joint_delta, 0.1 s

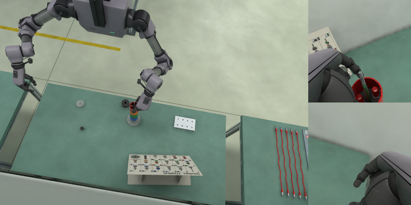R joints 1 56 130 51 -75 48, 466 -353 282, 0 33 -95, 99 -13 -4, 15, tips 15 26 125, 22 68 126, 5 43 74, -11 40 66, -27 37 59. L joints 7 35 131 48 -89 33, 461 278 265, -6 -37 -93, -100 6 4, 43, tips 15 -6 124, 24 -83 126, 5 -45 64, -12 -43 56, -28 -40 51. Torso joints 481. Base. Camera 955 352 1452, -42 3 -91, -15 98 10

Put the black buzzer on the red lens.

R500499501499499500499t500500500i500499500m500500500r500500499l500500500 L495613481582573528507t500504500i501493500m500502508r500501505l500501505 B500500500
